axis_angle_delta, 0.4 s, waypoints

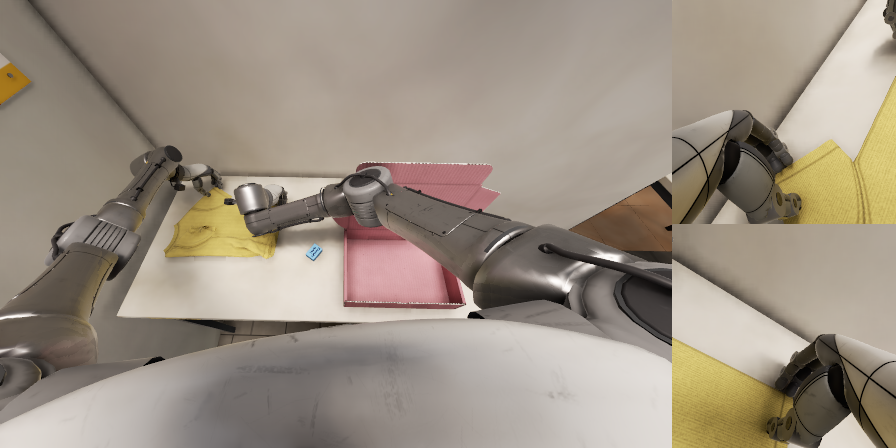R 637 158 24, 1 0 -100, 95 -32 1, 34, tips 14 26 134, 25 76 135, 7 76 135, -11 76 131. L 760 405 23, 0 0 -100, -79 62 0, 34, tips 14 -26 134, 25 -76 136, 7 -76 135, -12 -76 131. Base. Camera 125 -6 722, 51 -7 -86, -13 -99 0

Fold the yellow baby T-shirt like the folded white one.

right position: 0.0 0.0 0.0; rotation: 0.21 0.61 0.76 0.7; gripper: 3.4; thumb: 0.0 0.1 0.0; index: 0.0 -0.1 0.0; middle: 0.0 -0.1 0.0; ring: 0.0 -0.1 0.0
left position: -0.1 0.0 0.1; rotation: -0.57 -0.46 0.68 0.3; gripper: 3.3; thumb: 0.0 0.0 0.0; index: 0.0 0.1 0.0; middle: 0.0 0.1 0.0; ring: 0.0 0.0 0.0
base: 0.0 0.0 0.0
